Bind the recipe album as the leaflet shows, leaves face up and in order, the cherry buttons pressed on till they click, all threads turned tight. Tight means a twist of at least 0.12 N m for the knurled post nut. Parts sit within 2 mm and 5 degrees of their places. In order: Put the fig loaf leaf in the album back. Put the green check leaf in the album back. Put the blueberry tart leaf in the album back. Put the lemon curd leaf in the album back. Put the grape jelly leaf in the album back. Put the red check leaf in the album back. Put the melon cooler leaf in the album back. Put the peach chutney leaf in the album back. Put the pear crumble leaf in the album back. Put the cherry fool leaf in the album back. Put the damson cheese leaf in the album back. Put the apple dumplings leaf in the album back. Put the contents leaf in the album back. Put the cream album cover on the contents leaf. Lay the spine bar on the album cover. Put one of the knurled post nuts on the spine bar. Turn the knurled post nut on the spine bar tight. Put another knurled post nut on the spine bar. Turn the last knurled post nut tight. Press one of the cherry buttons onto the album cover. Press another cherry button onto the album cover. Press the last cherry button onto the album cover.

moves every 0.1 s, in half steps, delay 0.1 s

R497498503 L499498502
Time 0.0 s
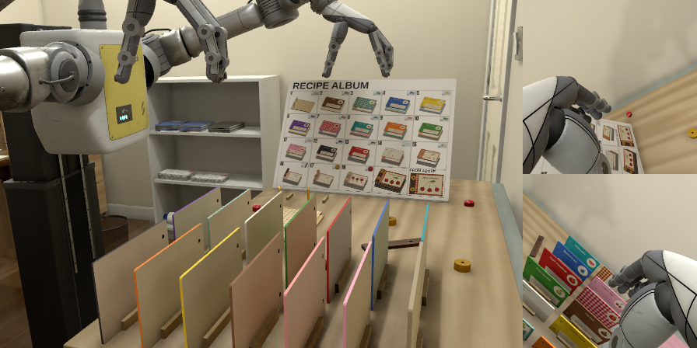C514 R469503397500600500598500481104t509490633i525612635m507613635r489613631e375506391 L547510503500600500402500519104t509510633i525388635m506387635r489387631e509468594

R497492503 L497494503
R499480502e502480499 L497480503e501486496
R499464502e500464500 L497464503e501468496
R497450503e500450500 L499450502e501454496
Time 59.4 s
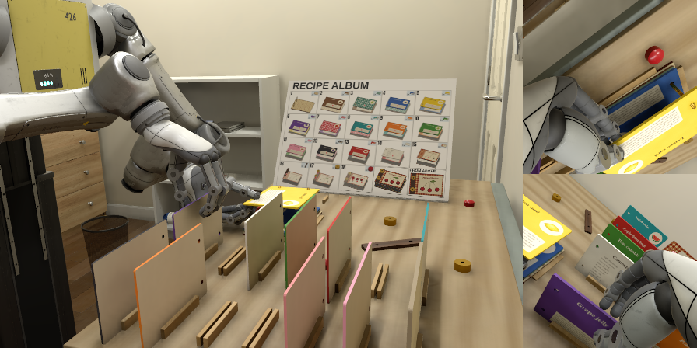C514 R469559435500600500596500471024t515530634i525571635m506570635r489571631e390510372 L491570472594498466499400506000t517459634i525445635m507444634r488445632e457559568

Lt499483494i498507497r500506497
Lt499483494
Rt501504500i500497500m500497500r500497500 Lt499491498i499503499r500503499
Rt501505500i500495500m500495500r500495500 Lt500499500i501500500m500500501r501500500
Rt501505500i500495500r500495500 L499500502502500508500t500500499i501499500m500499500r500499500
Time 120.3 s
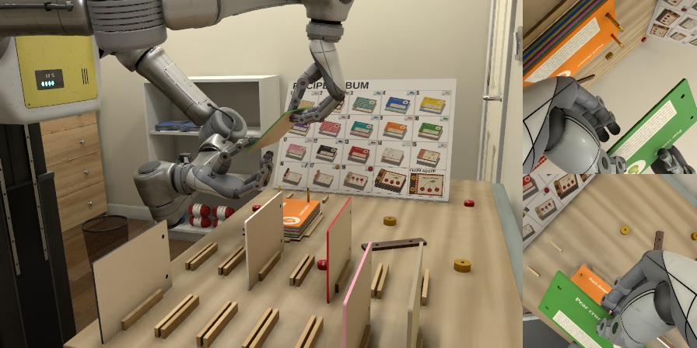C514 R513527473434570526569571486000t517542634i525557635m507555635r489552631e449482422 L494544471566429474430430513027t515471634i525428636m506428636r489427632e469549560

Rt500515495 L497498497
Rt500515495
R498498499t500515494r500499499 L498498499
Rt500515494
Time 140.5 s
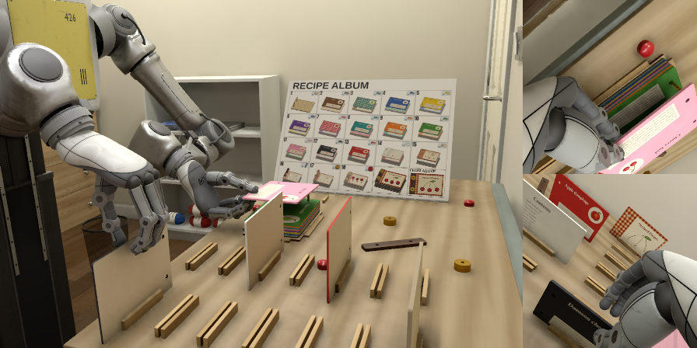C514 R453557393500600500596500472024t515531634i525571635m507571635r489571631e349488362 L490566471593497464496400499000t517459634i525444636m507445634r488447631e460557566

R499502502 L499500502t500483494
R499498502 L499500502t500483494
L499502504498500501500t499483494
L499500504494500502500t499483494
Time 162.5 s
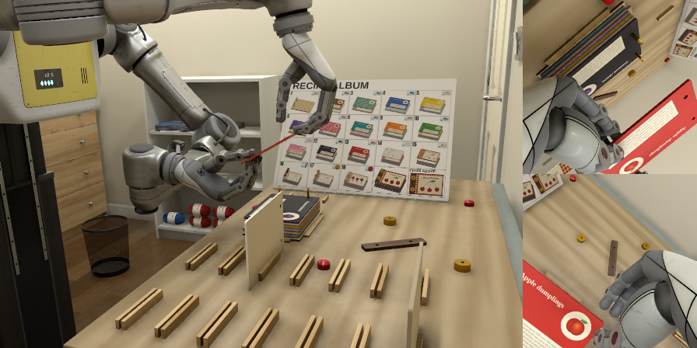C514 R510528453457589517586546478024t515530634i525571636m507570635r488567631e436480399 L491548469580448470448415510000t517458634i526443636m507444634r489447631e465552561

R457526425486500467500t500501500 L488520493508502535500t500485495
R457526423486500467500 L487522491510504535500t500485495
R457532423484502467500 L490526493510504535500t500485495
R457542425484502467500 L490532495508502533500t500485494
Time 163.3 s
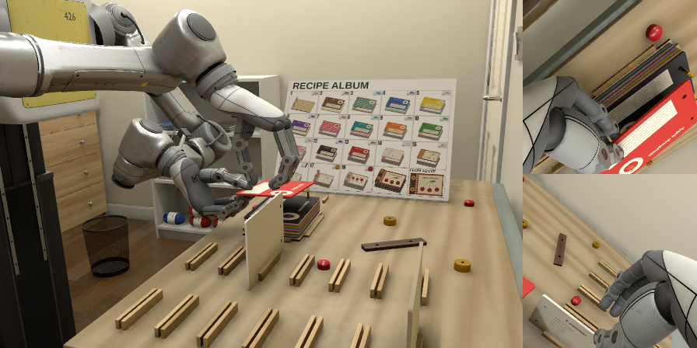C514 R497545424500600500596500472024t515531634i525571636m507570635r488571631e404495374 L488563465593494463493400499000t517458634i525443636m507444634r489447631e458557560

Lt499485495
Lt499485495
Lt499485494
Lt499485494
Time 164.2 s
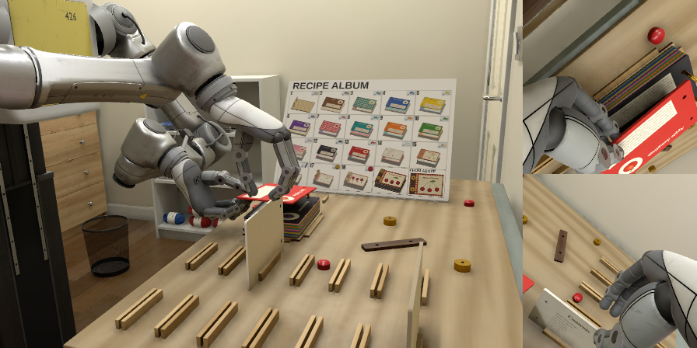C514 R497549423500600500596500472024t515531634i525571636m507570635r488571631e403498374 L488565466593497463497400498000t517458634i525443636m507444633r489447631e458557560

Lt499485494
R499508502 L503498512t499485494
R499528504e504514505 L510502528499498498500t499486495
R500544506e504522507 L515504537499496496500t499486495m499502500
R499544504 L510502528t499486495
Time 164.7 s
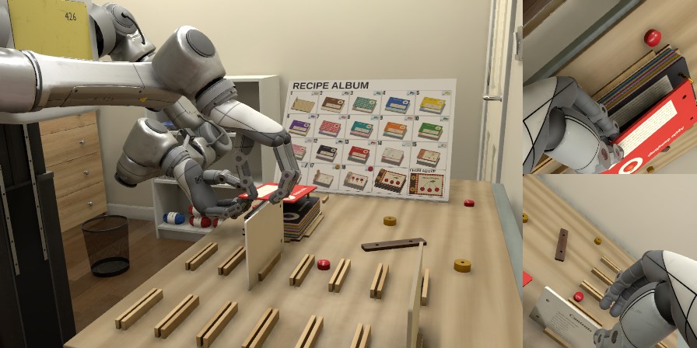C514 R497552423500600500596500472024t515531634i525571636m507570635r488571631e403499374 L489565468593497464496400498000t517458634i525443636m507444633r489447631e459557562

R499532502 L504498515t499485495
L500498506498500501500t499485495m500502499
L499498502496500501500t499485495i498509496
R499498502 L499498502494500502500t499485495
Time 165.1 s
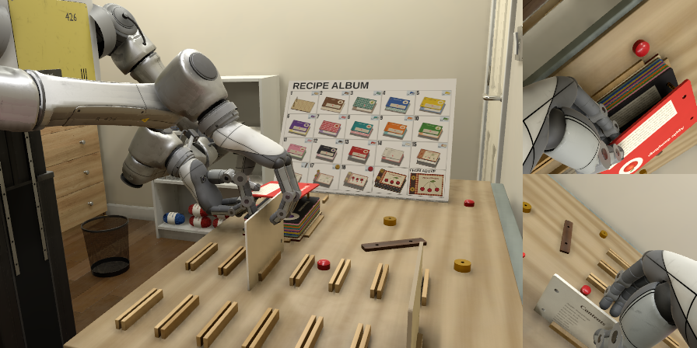C514 R497559424500600500596500472024t515531634i525571636m507570635r488571631e402503375 L491565472593496465495400499000t517458634i525443636m506444634r489447631e459558566

L501498504494500502500t499485495
L501498504494500502500t498486495
L499498502492500502500t498486495
L499498502492500502500t498486495
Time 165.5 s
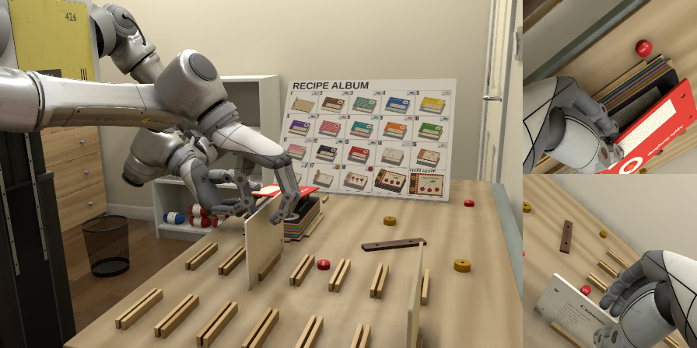C514 R497559424500600500596500472024t515531634i525571636m507570635r488571631e402503375 L491565472594496465497400503000t517458634i524443636m506444634r489447631e459558567

L499498502492500502500t498486495
L499498502490500503500t498486495
L499498504490500503500t498486495
L499498504t498486495
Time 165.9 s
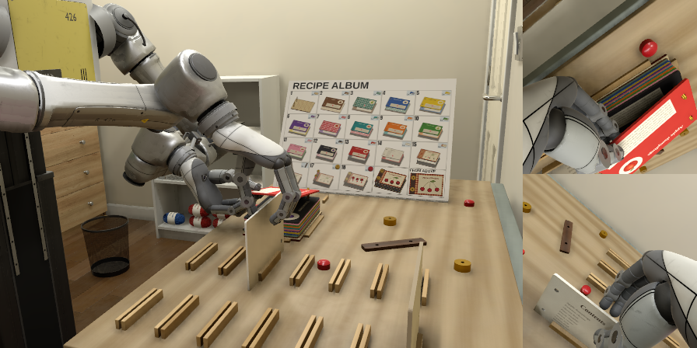C514 R497559424500600500596500472024t515531634i525571636m507570635r488571631e402503375 L491565472594496465499400509000t517458634i524443635m506444634r489447631e458558569

Lt498486495
L499498502500500500500t498486495
Lt498486495
Ri500498500m500499500 Lt498488496i499508497
R499498502500502500500t501504500i500495500m500495500r500496500 Lt499495499i500503499m500501500r500501500
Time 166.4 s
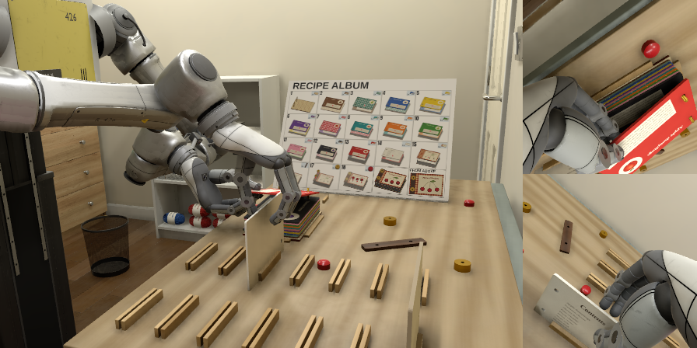C514 R497559424500600500596500472024t515531634i525571636m507570635r488571631e402503375 L491565472594496466500401511000t517458634i524443635m506444634r489447631e458559570

Ri500494500 Lt500501500i500499500m500499500r500499500
Ri500494500m500495500r500496500 L498500501505500511500
Rt500503501i500494500m500495500r500495500 L496502501512500526500i499499500m500499500r500499500
Rt500503501i500494500m500495500 L494500502514500535500t500500499m500499500r500499500
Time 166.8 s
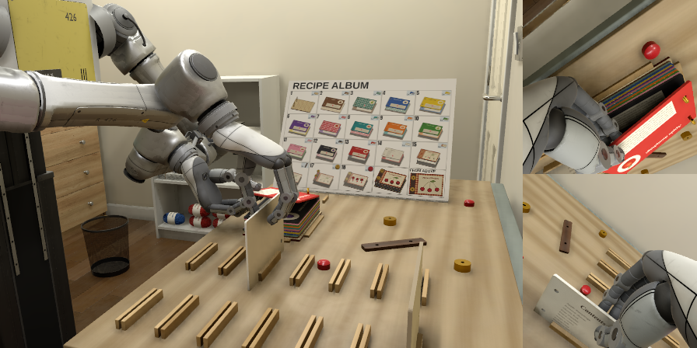C514 R497559424500600500596500471014t516535634i525564636m507565635r488567631e402503375 L491566472594501465505400509002t517460634i525441636m506443634r489446631e458558569

Rt501504500i500494500m500495500r500495500 L492500502515500537500t500502500i500498500m500497500r500497500
Rt501506500i500494500m500495500r500495500 L492502500516500539500t499504500i500497500m500496500r500496500
Rt501506500m500495500r500495500 L492502500515500537500i500497500m500497500r500496499
Rt501505500i500497499m499496500r500495500 L490498501510498528500t500501500r500499500
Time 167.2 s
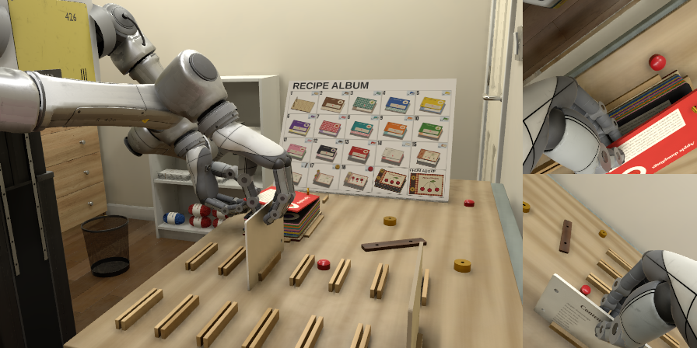C514 R497559424500600500596500471002t517539635i525557636m507558636r488560631e402503375 L490568472589530467531405498007t516463634i524439636m506440634r489442632e459558564

Rt500505498i499495498m499499499r500494500 L488496503505498517500t500499500
Rt501511495i498491496m499498498r500493500 L488496501503498510500r500501500
Rt502517493i497488495m500497497 L488498501501500504500
Rt501517493r500497499 L488498503
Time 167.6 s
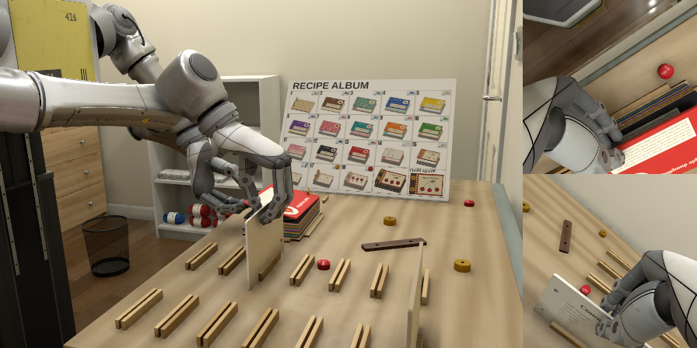C514 R497559424500600500596500471000t517541634i525556636m506556635r488554632e402503375 L488568472586541469542409494008t516463634i524438636m506439634r489441631e459557560

Rt501517494i498490496m500497499r501496498 L487500504
Rt501517494 L488498503i500498500m500499501r500498500
Rt501517494m500498499 L488498501m500498501r500494500
Rt501517494m500498499r500497499 Li501499500m500498501
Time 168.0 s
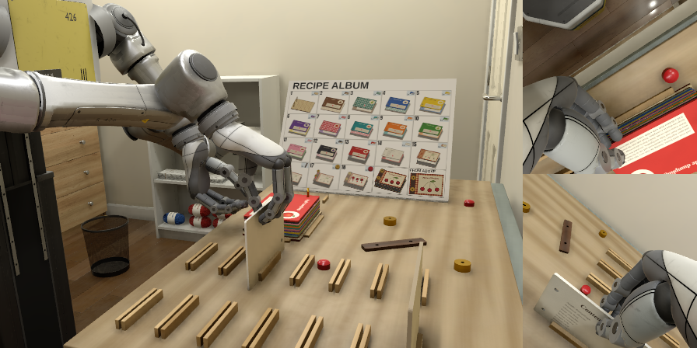C514 R497559424500600500596500471000t517541634i525556636m506555634r489553632e402503375 L485568472586541469542409494009t516463634i524437636m506439634r489441631e458558560

Rt501517494 L494498502m500498501
Rt501517494r500497498
Rt501517494r500496498
Rt501517494 L499498502499500498500t500501500i500499500m500499500r500499500
Rt501517494r500497498 L495484504499500488500t499504500i500496500m500496500r500496500
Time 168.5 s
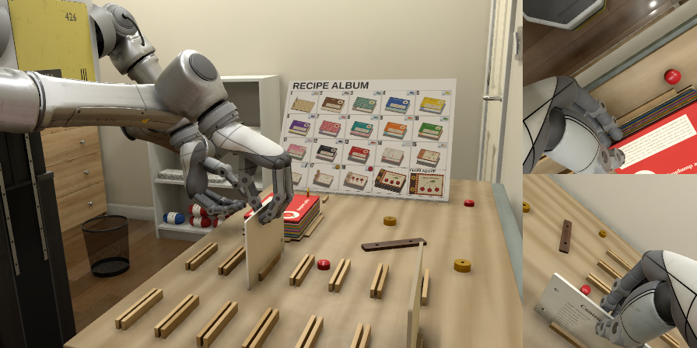C514 R497559424500600500596500471000t517541634i526556636m506555634r489553632e402503375 L484568472586541469542409494010t516463634i525436636m506436636r489436631e457558560

R499494502t501517494i497489496m500499500 L489468505497500474500t499507500i500493500m500492500r500493500
R499460504t501517494 L488458508494498464500t499507500i500493500r500493500
R500416506t501516494 L488458508493498460500
R501386510t501517494m500498499r500498499e515434494 L490460507493500460500
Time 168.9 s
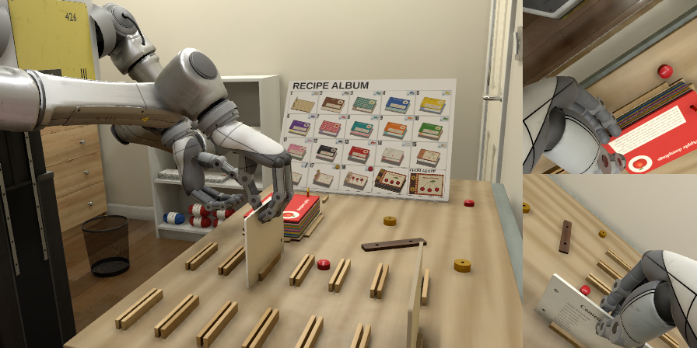C514 R497557424500600500596500471000t517541634i525556636m506556635r489553631e403502375 L483562473591527468527404496023t515469634i525430636m506429636r489429631e459557560

R501380512t501517494e520430498 L495464504493500462500
R508386527502500508500t501517494e536430510 L502472501493500462500
R519396543504500515500t501516494e558432527 L510482499493498462500
R530424560509498524500t501516494e575442543 L516486499493498460500e514490506
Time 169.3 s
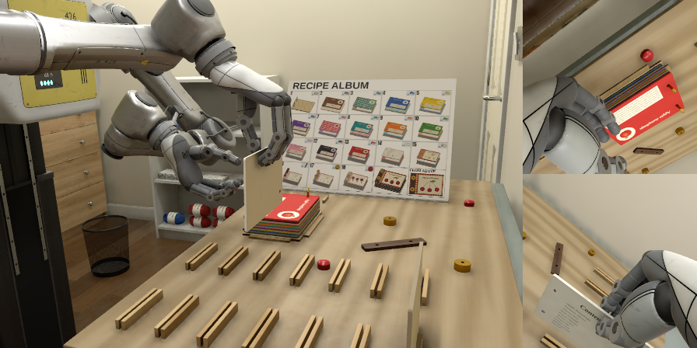C514 R498534426499600501596501471000t517541634i525556636m507556635r489554631e406488374 L482554473595500468501400501027t515471634i525428636m506428636r489427631e462554560

R538456572514498533500t500516494m500499499 L518488499493500462500
R542480580515498537500t500516494 L518490499493500462500
R542486581515498537500t500516494 L518488497493500462500
R540494580515498537500t500516494m500499500 L518488499495500462500
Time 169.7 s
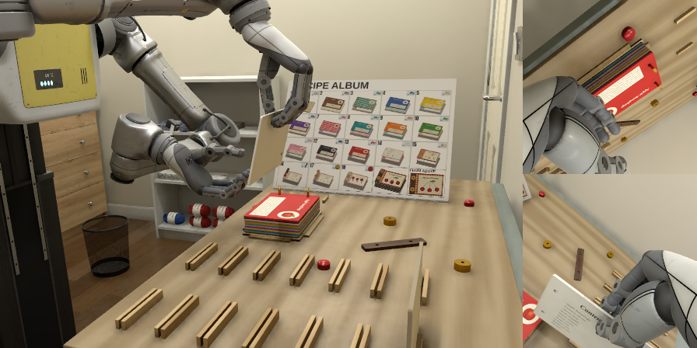C514 R504523440478597509593524473000t517541634i525556636m507556634r489554631e423479385 L486551472591474469474404506027t515471634i525428636m506428636r489427631e465552561

R540494580514498535500t500516494 L520486496495500462500
R540496580514498535500t500516494 L520486496493500460500e511492501
R540496580514498535500t500516494r500497498 L520488496493500462500e499502504
R533502578514498533500t500516494 L520488498493500462500e501500502
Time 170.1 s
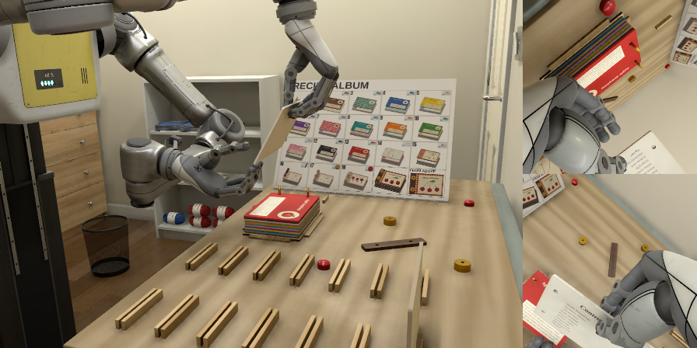C514 R512522456453586519584551479000t517541634i525556636m507556635r489554631e439477404 L490547471581448472449415510027t515471634i525428636m506428636r489427631e468550561

R524508576513498532500t500516494 L520486496493500462500
R500522558511500522500t500516494r500498499 L512490497497500474500
R479530535505500509500t500516494 L503496497
R472524512t500516494
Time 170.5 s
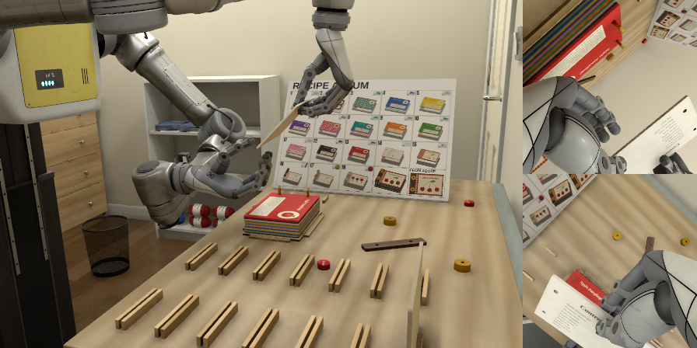C514 R516524472434571525570570485000t517541634i525556636m507556635r488554631e450477424 L494544471566429475430430513027t515471634i525428636m506428636r489427631e468549560

R484508501t500516494
Rt500516494
Rt500516494
Rt500516494
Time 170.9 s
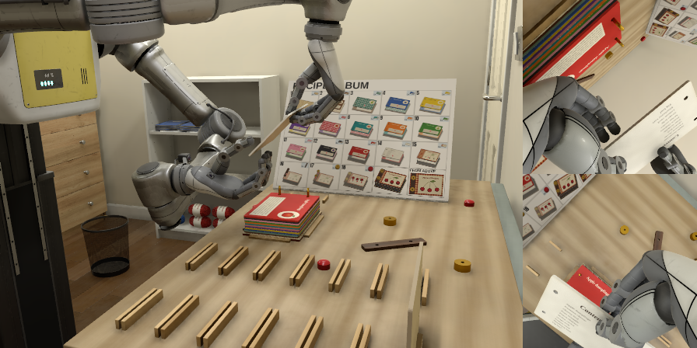C514 R513527473434571526570570486000t517541634i525556636m507556635r488554631e449480422 L493544470566429474429430512027t515471634i525428636m506428636r489427631e468549560

Rt500516494
Rt499516494
R495498497t499516494
Rt499516494
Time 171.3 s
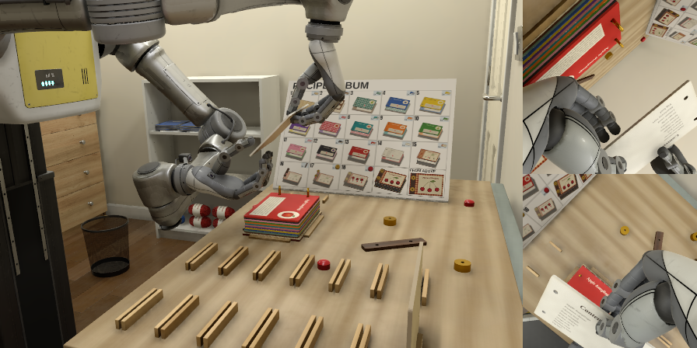C514 R513527473434571526570570486000t517541634i525556636m507556635r488554631e449480422 L494544471566429474430430512027t515471634i525428636m506428636r489427631e469549560

Rt499516494
Rt499516494
Rt499516494
Rt499516494 L498498499500498500500t501497500i500504500m500503500r500503500
Rt499516494 L498496494500494500500t501494500i500506500m500506500r500505500
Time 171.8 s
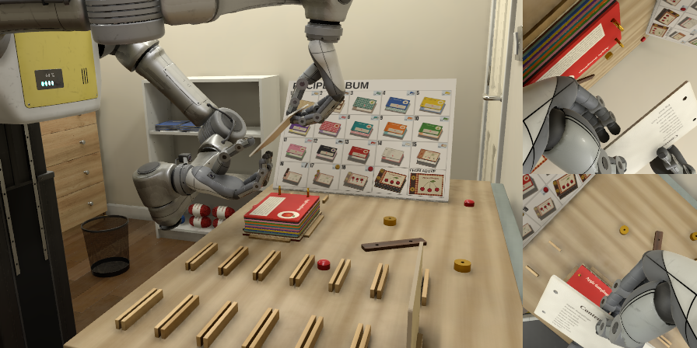C514 R513527473434571526570570486000t517541634i525556636m507556635r488554631e449480422 L494544471566429474430430512027t515471634i525428636m506428636r489427631e468549560

Rt499516494 L498496494502492499500i500506500r500505500
Rt499516494 L499498496502494499500t501496500i500506500m500506500r500505500
Rt499516494 Lt501496500i500506500m500506500r500505500
Rt499516494 Lt501496500i500506500m500506500r500505500
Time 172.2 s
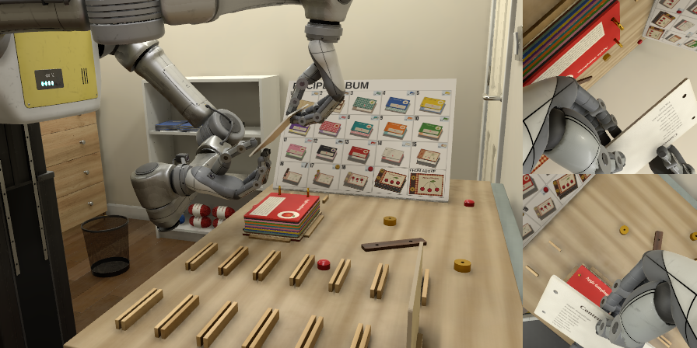C514 R513527473434571526570570486000t517541634i525556636m507556635r488554631e449480422 L494544470567429476429430509014t516465634i525435636m506435636r489433631e467549558

Rt499516494 Lt501496500i500507499m500506499r500505500
Rt499516494 Lt501496500i500507499m500506499r500505500
Rt499516494 Lt501496500m500505500r500505500
Rt499516494 Lt500498499i499501499m500499500r500506500
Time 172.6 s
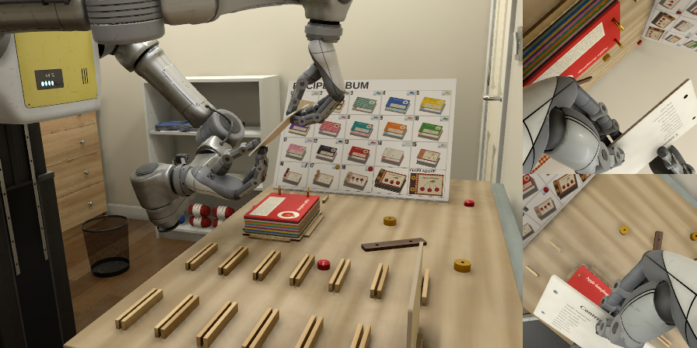C514 R513527473434571526570570486000t517541634i525556636m507556635r488554631e449480422 L494544470567429476429430509002t517461634i526442636m506443635r489440631e467549558

Rt499516494 Lt501491497i498504498m500500499r500506500
Rt498516494 Lt501485495i498508497m500502498
Rt498516494 Lt501485494i498510496
Rt498516494m500499500 Lt501485495i498511496m500504499r500503498
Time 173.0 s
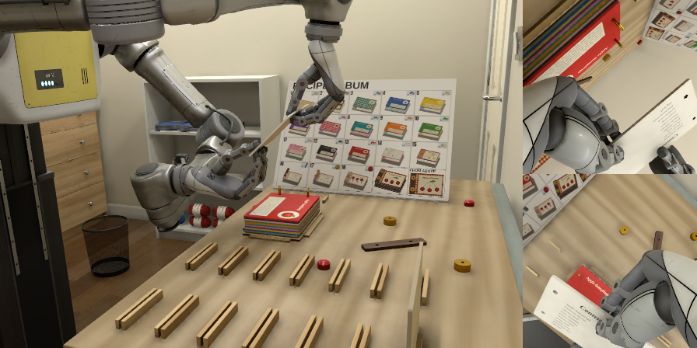C514 R513527473434571526570570486000t517541634i525556636m507556635r488554631e449480422 L494544470567429476429430509000t517459634i525442635m506443635r489446632e467549558

Rt498516494 Lt501485495r500504498
Rt499510497i498493497r500498499 Lt501485495
Rt500502500i500499500m500500499r500499500 Lt501484494m500503498r500502499
Rt500499500i500501500r500501500 Lt501484494
Rm500501500 Lt501484494
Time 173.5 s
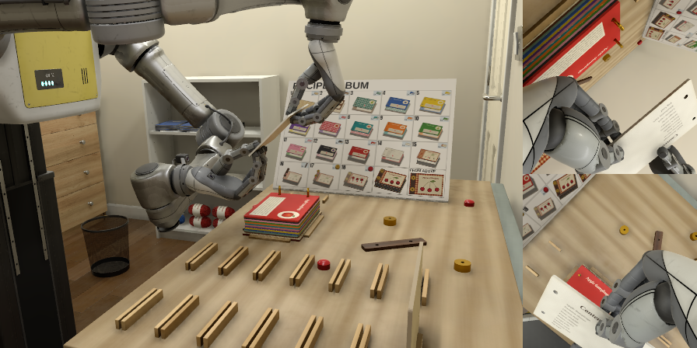C514 R513527473434571526570570486000t517540634i525556636m507556635r488554631e449480422 L494544470567429476429430509000t517458634i525443636m507445635r489447631e467550558

R506490492t500500499i500501499m500502500r500501500 Lt501485495
R526472468499500496500t500499500i500501500r500502500 Lt501485495
R539464439495500491500t499496500i500504500m500504500r500504500 L496500499500500506500t501485495
R532480410493502483500t499493500i500510500m500509501r500511500 L491508496503502518500t501484494
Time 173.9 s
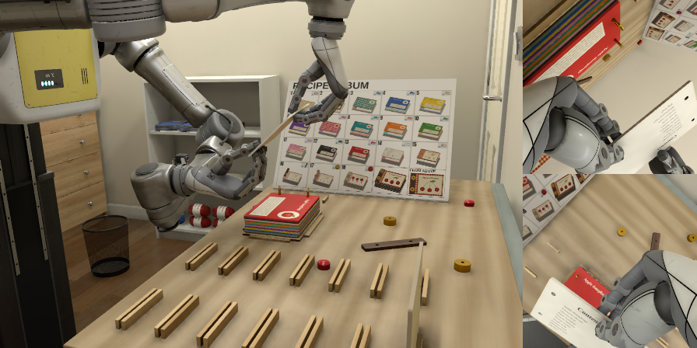C514 R514526472434571526570570486002t517539634i525558636m507558635r488556631e449478423 L494544470567429476429430509000t517458634i525443636m507444634r489447631e467550558

R519500393492502479500t498491500i500514500m500511501r500512500e478496446 L484514494504504530500t501484494
R511512387491502477500i500509500m500509501r500510500e469502436 L481518493506506536500t501484494e491508505
R510510389491500477500t500497500m500505500r500506500 L481516491506506536500t501485494e489512505
R510512391492500479500t500501500 L486516494506506536500t501485494
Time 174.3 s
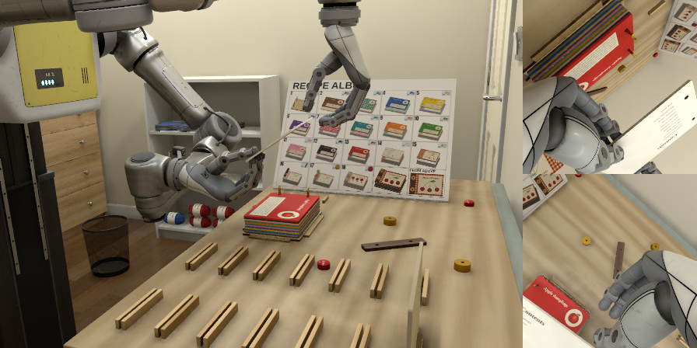C514 R522524450445580522578559481023t515530634i525570636m507569636r488569631e445476413 L492547468578443473443418508000t517458634i525443636m507444634r489447631e465551559

R514510390490500480500t500501500 L486516496506506536500t501485495
R513512392489502478500 L486518496506504534500t501485495
R512512390491502477500 L486518494506504534500t500485495
R511512388491502477500 L488524495506504536500t500484494
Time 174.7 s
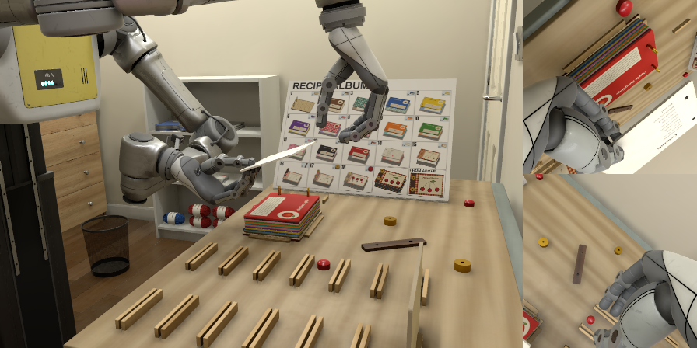C514 R525527427457589517586546478024t515530634i525571636m507571635r488571631e438478402 L490552467588466468466406506000t517458634i525443636m507444634r489447631e462554559

R512512390491502477500e473508464 L491534496506506536500t500484494
R513512392489500478500 L494544500506506534500t500484494
R513512392489500478500 L497542503503504526500t500485494
R513512392491502477500 L497524503502502514500t500485494
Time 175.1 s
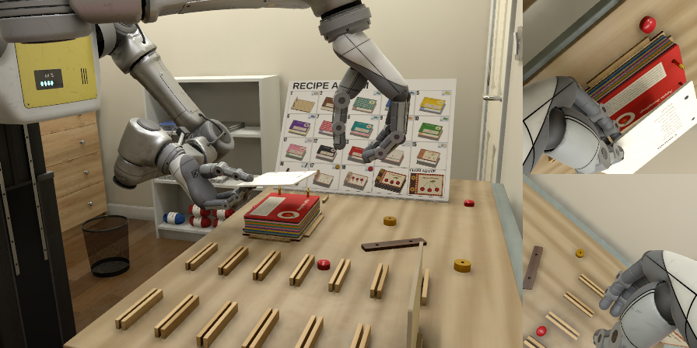C514 R529530404471595512592531475024t515530634i525571636m507571635r488571631e431480393 L488560465592490463490401503000t517458634i525443636m507444634r489447631e460556560

R513512392491502477500 Lt500485494
R513512392491502477500 L499498502t500485495
R511516393489502478500 Lt500485495r500501500
R511520395491502477500 Lt500485495
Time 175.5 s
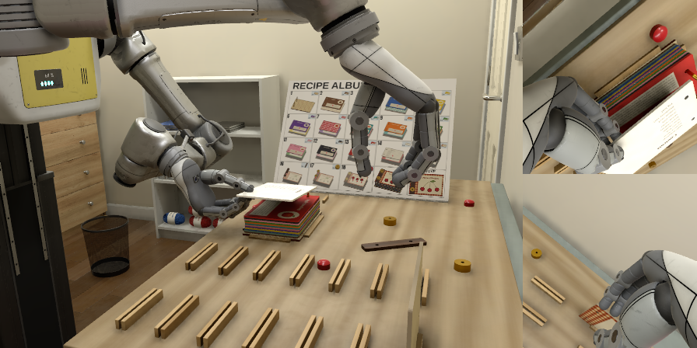C514 R533533381486599506595516473024t515530634i525571636m507571635r488571631e427483389 L488564465593496462496400502000t517458634i525443636m507444634r489447631e459557561

R511534407492500479500 Lt500484494
R508564435494500485500 Lt500484494r500503499
R505574465495502491500e512536519 Lt500485494
R502548491e509524516 Lt500485494
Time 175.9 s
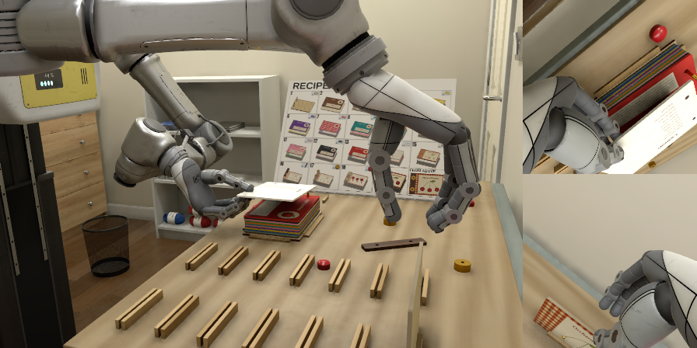C514 R536541361498600501596502472024t515530634i525571636m507571635r488571631e426489389 L488564466593496462496400502000t517458634i525443635m507444634r489446632e459557561

R499512502e509510510 Lt500485494
Re507504508 Lt500484495
Lt500484495
Lt500484494
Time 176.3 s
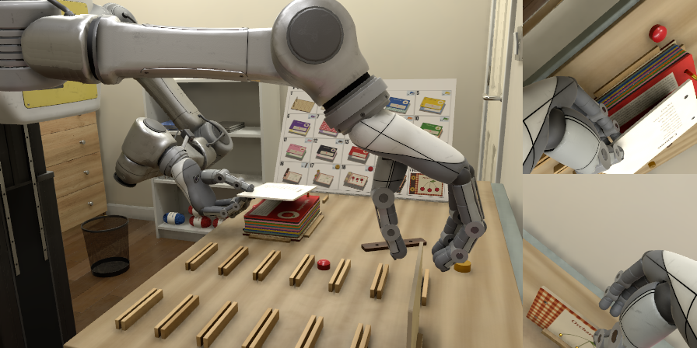C514 R536548359500600500596500471024t515530634i525571636m507571635r488571631e426492389 L488564466593496462496400502000t517459634i525443635m507445634r489447631e459557561

Lt500484494
Lt500484494
R498496507 L501498504t500485494
Lt500485494
Lt500485494
R497498505 Lt500485494
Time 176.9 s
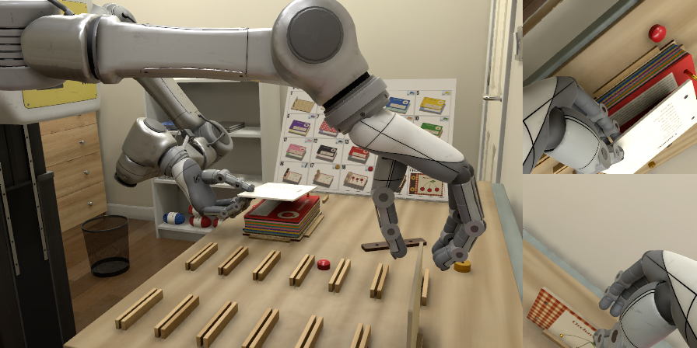C514 R536548360500600500596500471024t515530634i525571636m507571635r488571631e426492389 L488564466593496462496400502000t517458634i525443636m507444634r489447631e459557561

Lt500485494
Lt500485495
R497514505 L505502517500498500500t499485495
R498536507498498499500 L512504534t499485495
R498548507 L512504536498498501500t499484494
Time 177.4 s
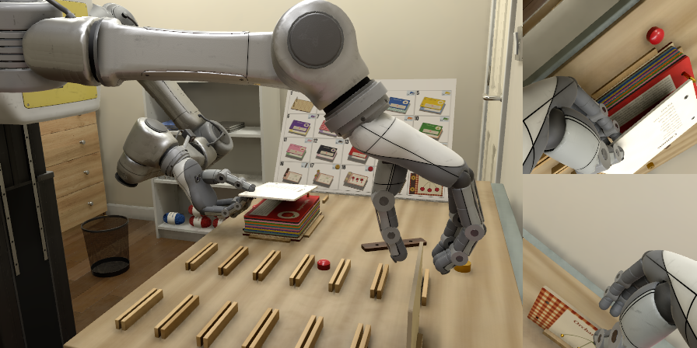C514 R536550360500600500596500471024t515530634i525571636m507571635r488571631e426492390 L489564468593496463496400502000t517459634i525443635m507445634r489447631e459557562

R499542504 L507502523t499484494
R497524503 L501500510t499484494
R497508503 L499498502t499484494
L499498502496500501500t499484494
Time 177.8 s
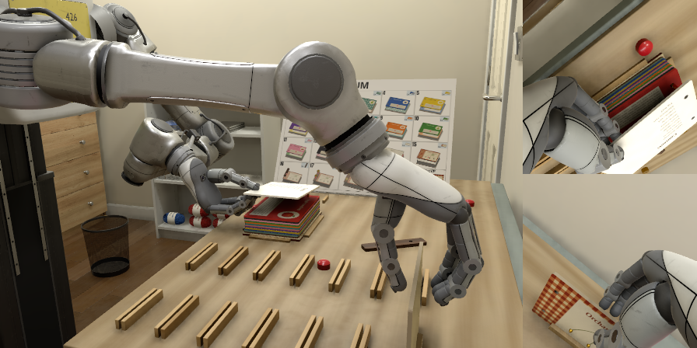C514 R537557360500600500596500472024t515530634i525571636m507571635r488571631e427497392 L491565472593496464497400503000t517459634i525443635m507445634r489447631e459557567

L499498502494500502500t499484494
L499498504494500502500t499484494
R495496506 L501498504494500502500t499484494m499502499
L501498504492500502500t499485494
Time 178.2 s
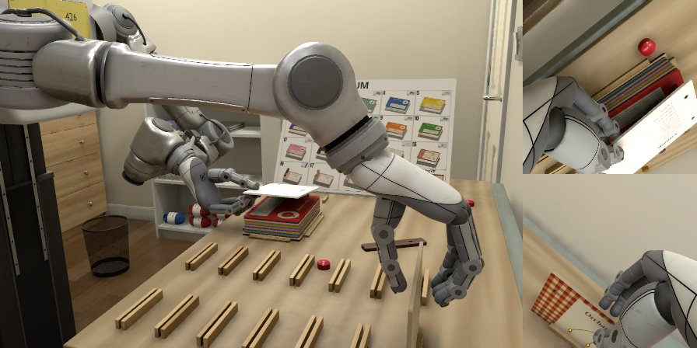C514 R537558360500600499596499472024t515530634i525571636m507571635r488571631e427497392 L491565472593496464498400506000t517459634i525443635m507445634r489447631e459557568

L499498502492500502500t499485494
L499498504490500503500t499485494
L499498504490500503500t499485495
L499498504492500502500t499485495
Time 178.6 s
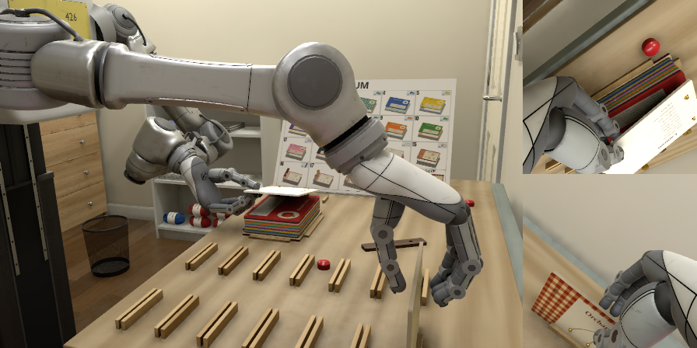C514 R536558360500600499596499472024t515530634i525571636m507571635r488571631e427497392 L491565472593496464500401511000t517459634i525443635m506444634r489447631e459558570

Lt499485495
Lt499484494
L498498501500500500500t499484494
Lt499485494
L499498502t498485494
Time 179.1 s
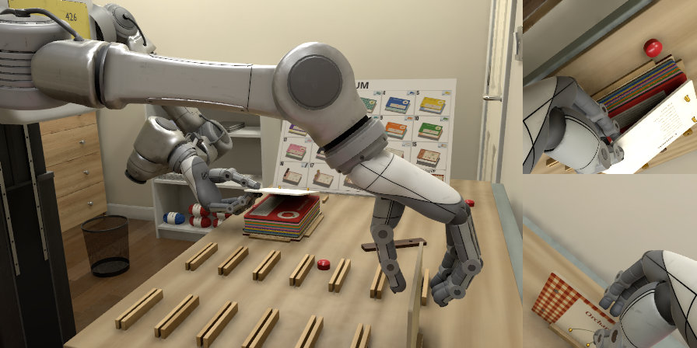C514 R537558360500600499596499472024t515530634i525571636m507571635r488571631e427497392 L491565472593496464501401514000t517459634i525443635m506444634r489447631e458558571

Lt498485495
L497498503t498485495
R495496504 Lt498485495
Lt498485494
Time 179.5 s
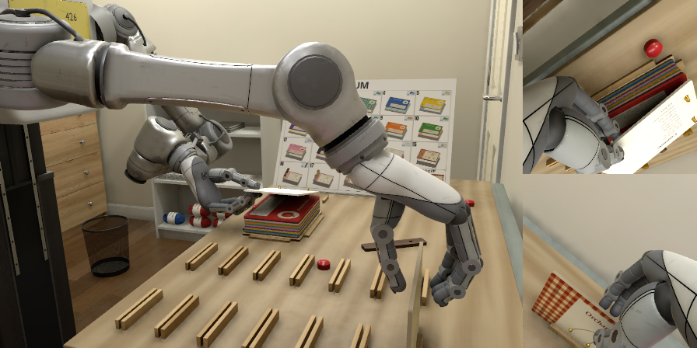C514 R537558360500600499596499472024t515530634i525571636m507571635r488571631e427497392 L491565472593496464501401514000t517459634i525443635m506444634r489447631e458558571

Lt498485494
R497496505 Lt498485494
Rt501503500i500496500m500497500r500498500 Lt499491497i498506498m500501500r500501499
Rt501505500i500494500m500495500r500496500 Lt500498500i500501500m500501500r500501500
Rt501505500i500493500m500495500r500496500 L499498502504500505500t500501500i500499500m500499500r500499500
